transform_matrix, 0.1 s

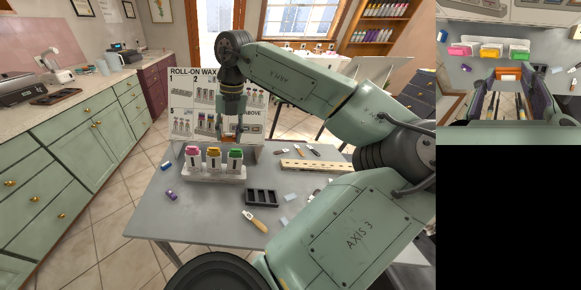R 635 -37 245, 0 0 -100, -3 -100 0, 49. Base. Camera 241 0 537, 76 0 -65, 0 -100 0
matrix: 1.000 -0.029 -0.003 0.635 -0.029 -1.000 0.004 -0.037 -0.004 -0.004 -1.000 0.245; gripper: 0.049
base: 0.000 0.000 0.000

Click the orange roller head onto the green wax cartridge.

matrix: 0.996 -0.087 -0.002 0.645 -0.087 -0.996 0.004 -0.063 -0.003 -0.004 -1.000 0.247; gripper: 0.040
